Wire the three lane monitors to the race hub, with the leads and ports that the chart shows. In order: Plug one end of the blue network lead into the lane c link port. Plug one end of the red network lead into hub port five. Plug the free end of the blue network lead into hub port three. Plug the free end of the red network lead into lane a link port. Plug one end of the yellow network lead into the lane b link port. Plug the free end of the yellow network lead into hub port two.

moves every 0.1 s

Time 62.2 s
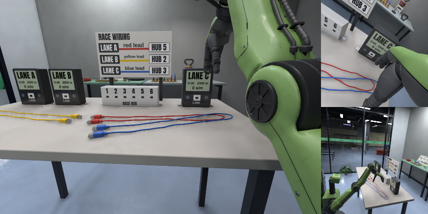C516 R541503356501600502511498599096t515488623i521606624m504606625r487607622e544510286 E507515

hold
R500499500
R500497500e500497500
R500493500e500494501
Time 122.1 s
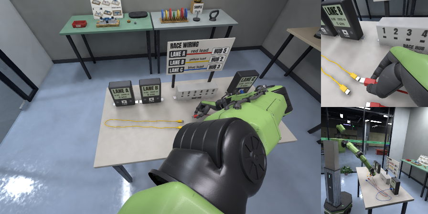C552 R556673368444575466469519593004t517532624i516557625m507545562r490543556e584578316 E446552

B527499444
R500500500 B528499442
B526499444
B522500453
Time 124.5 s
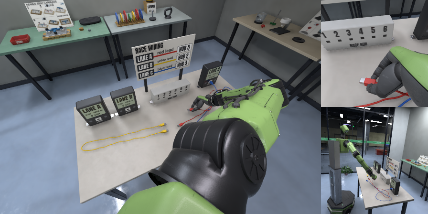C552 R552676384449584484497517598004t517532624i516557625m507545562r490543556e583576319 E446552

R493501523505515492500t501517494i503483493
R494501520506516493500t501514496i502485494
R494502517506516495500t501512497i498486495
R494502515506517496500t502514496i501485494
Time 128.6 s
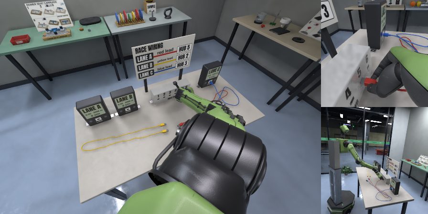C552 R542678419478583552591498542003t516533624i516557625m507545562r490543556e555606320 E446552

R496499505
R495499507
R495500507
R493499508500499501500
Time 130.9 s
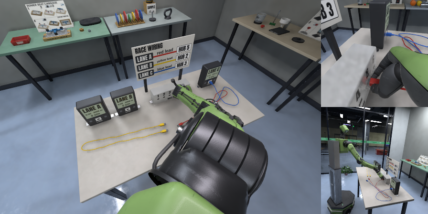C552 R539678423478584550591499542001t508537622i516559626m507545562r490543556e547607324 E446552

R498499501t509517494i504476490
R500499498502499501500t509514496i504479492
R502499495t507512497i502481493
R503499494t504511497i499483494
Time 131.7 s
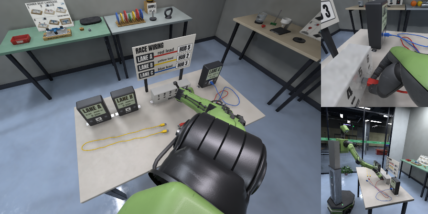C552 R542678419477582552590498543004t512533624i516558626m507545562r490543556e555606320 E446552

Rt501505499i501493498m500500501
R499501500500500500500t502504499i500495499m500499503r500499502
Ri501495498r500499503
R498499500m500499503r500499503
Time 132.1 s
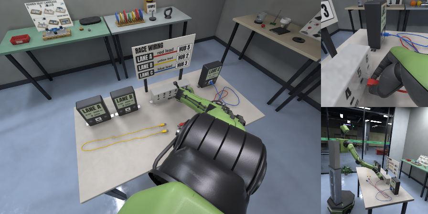C552 R542678419477582552591498542004t511532624i516558626m507544565r490542557e555606320 E446552

R499498499500498499500t502506498i501494498m500500502
R498496495500492497500
R498493492501486495500
R497492490501483495500i501493498
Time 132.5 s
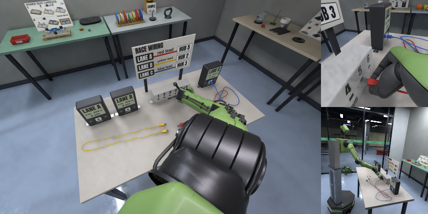C552 R541676417475583550586495551004t512532624i516558626m507544566r490542559e560604319 E446552

R497493489500482495500
R497494489500481495500
R497495490500481496500
R497497490499482497500
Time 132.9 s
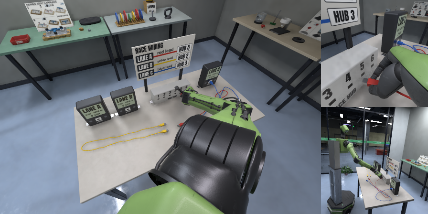C552 R540673413469585543569489572004t512532624i516558626m507544566r490542559e570597318 E446552

R497497490499482497500
R498497489498481497500
R498497488498481498500
R497498488497481499500
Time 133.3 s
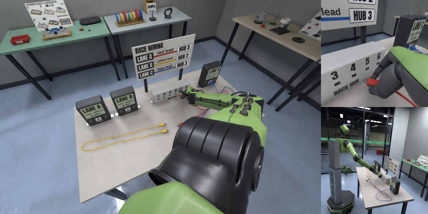C552 R538672409462587532547488588004t512532624i516558626m507544566r490542559e576590318 E446552

R496499488497482500500
R496501486496482502500
R496503484496482504500
R496505482495483507500
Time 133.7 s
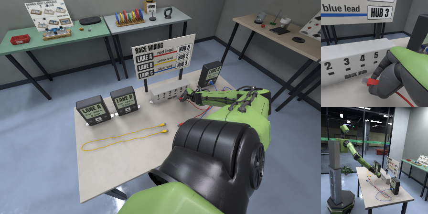C552 R536673402454587517523494597004t512532624i516558626m507544566r490542559e578584319 E446552

R496509479496485509500
R495514475496488512500
R494518473497490513500
R494518476499494512500
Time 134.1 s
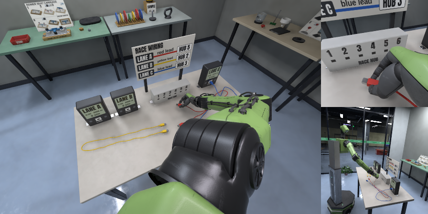C552 R533678392439580502505501600004t512532624i516558626m507544566r490542559e579590315 E446552

R495517482500497509500
R497514489501499505500
R499512494502500502500
R500509498502501501500
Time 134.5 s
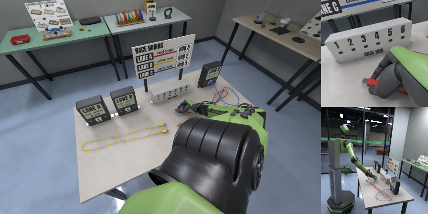C552 R531684387433574501502500600004t512532624i516558626m507544566r490542559e577598310 E446552

R500509499
R499509499501502500500
R499509499501501500500
R499505500501501500500
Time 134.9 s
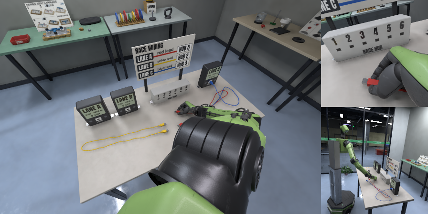C552 R531688386432573504504498600004t512532624i516558626m507544566r490542559e574602308 E446552

hold
Rt500507498i501493498
R500501500t499509498i501492498m500500499r500500499
Ri501491497m500500498r500501498
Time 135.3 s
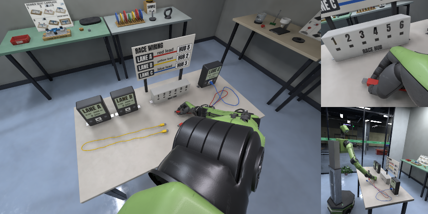C552 R531688387432573504504498600004t513532624i516558626m507544566r490542559e574602308 E446552

R500498500t498516495i502486495
R501491501498499499500t499524491i504477490r500500499
R502484504497499497500t501527489i505474488m500500499
R504478508495502494500t504518494i503482493m500501498r500500499
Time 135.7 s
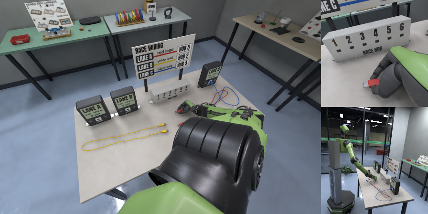C552 R531685387434575502504500600000t504536622i517556625m507544564r490543557e577598310 E446552

R505477512495505492500t508511497i501490496
R506479515497508490500t512513497i501488495
R506482516498510489500t512517495i502485494
R506485515500512489500t510512497i501490496
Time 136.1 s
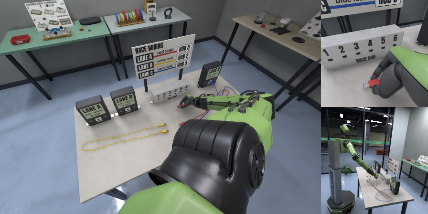C552 R534677393445583504514504599001t506535623i516556625m507545563r490543556e580585317 E446552

R505488513502514491500t509515496i502487495
R504490512503515493500t508512497i501489496
R504491511504516495500
R505493510504517497500t505513496
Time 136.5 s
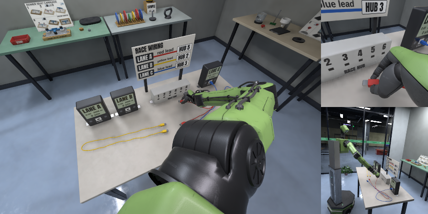C552 R537673399456588518535498594003t509534623i516557626m507545563r490543556e580580321 E446552

R505494509504517499500
R505496508504517500500
R504496508504517501500
R504496508504517503500
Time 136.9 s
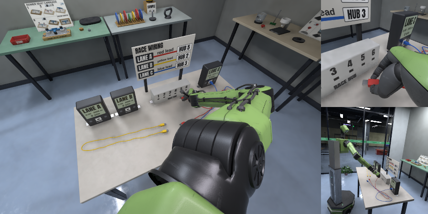C552 R540670403463586534557493582003t509534623i516557626m507545563r490543556e579583320 E446552

R504495509504517504500
R504496508504517504500
R505496508504517504500
R505496509504517505500
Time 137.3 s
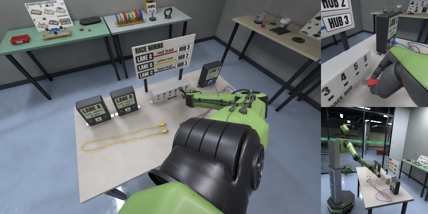C552 R542669407467582547575493565003t509534623i516557626m507545563r490543556e577588318 E446552

R504495510504516505500
R504495509504516505500
R504495508504514505500
hold
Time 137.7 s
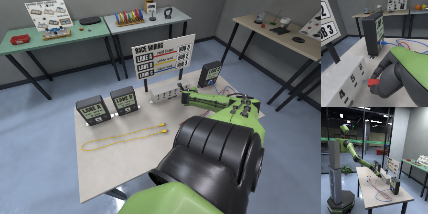C552 R544667411473577558588496546003t509534623i516557626m507545563r490543556e573594318 E446552

hold
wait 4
R500499500
hold
R500499500500501500500
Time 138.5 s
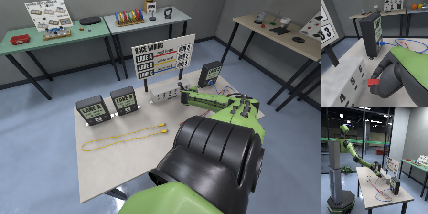C552 R545666411473576559589496545003t509534623i516557626m507545563r490543556e573593318 E446552

hold
hold
R500503500
R500510500e500510500
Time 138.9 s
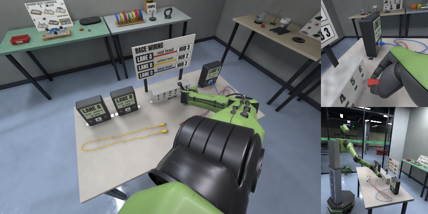C552 R545667411474576559590496544003t509534623i516557626m507545563r490543556e572594318 E446552

R500518500e500518500
R499523500e501523500
R499521500e501521500
R499515500e501515500
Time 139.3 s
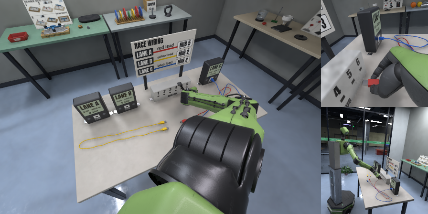C552 R545667411474576559590496544003t509534623i516557626m507545563r490543556e572594318 E446552

hold
hold
hold
hold
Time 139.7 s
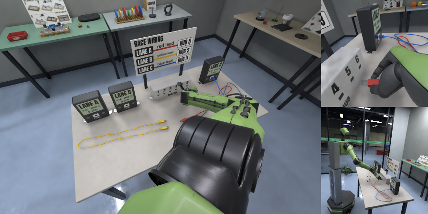C552 R545666411474576559590496544003t509534623i516557626m507545563r490543556e572594318 E446552

hold
R499501505501506502500
R497501510501512503500
R494502512500514503500
R492502510499511502500
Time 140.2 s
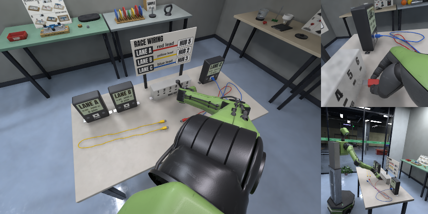C552 R544667415479575563595499532003t509534623i516557626m507545563r490543556e566599319 E446552

R493501509499506502500
R495500507
R498499505500501500500
hold
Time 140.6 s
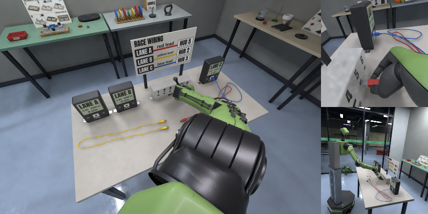C552 R541667418481576563596501527002t509534623i516557626m507545563r490543556e560602320 E446552

hold
R500500499
hold
hold
R499499501500501499500
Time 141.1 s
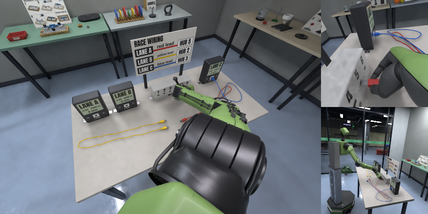C552 R542667418482576563596501527002t509534623i516557626m507545563r490543556e560602320 E446552

R499499502499502499500
R498499504
R498500506499500500500
R498499506
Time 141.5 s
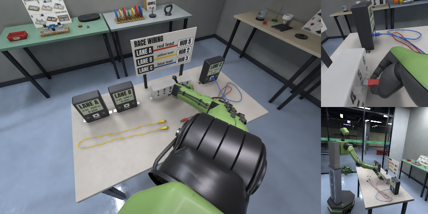C552 R541668419483577562597501525002t508534623i516557626m507545563r490543556e558603321 E446552

R498499505
R497498504t505516495i502486495
Rt506519493i503483493
Rt507521492i503480492
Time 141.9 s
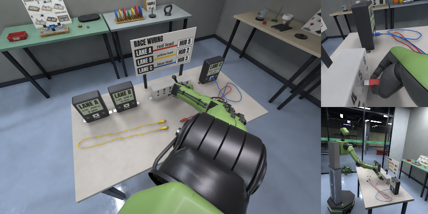C552 R541667420483577561597501525001t507536622i516558626m507545563r490543556e556604322 E446552

Rt508523491i504477490
Rt509525490i505474488
Ri505473487
R499499499
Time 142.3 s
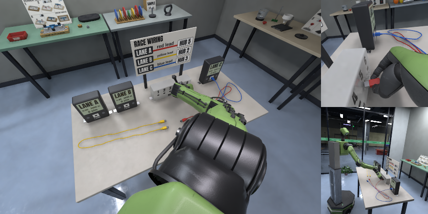C552 R541667420483577562597501525000t505537622i517557626m507545563r490543556e556603322 E446552

R500499496t510525490
R502499494
R503499495t512517494i501484493
R502500497500500500500t513510498i500491497
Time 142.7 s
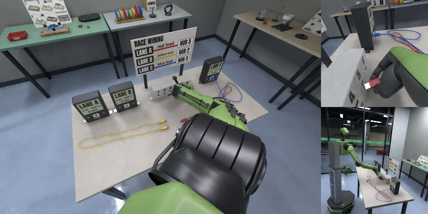C552 R541667418483576562597500525000t503537622i517556625m507545563r490543556e559603321 E446552

R500500499500500500500
Rt512512497
R500500500
hold
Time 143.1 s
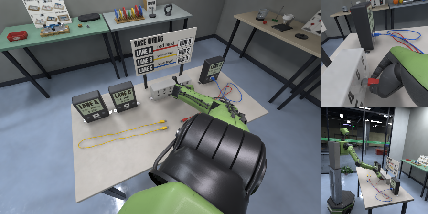C552 R542667418483577562597500525002t511535623i516559626m507545563r490543556e559603321 E446552

Rt504513496
R499500501498501498500
R498500502496502496500
R496499503
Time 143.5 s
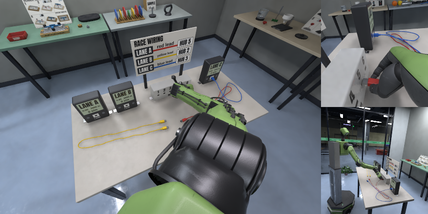C552 R541667419487579560597498524002t511535623i516559626m507545563r490543556e557604322 E446552

R497499504498501499500
R497499504
R498499504t504514496i502485495
R498499504t504516494i502482493
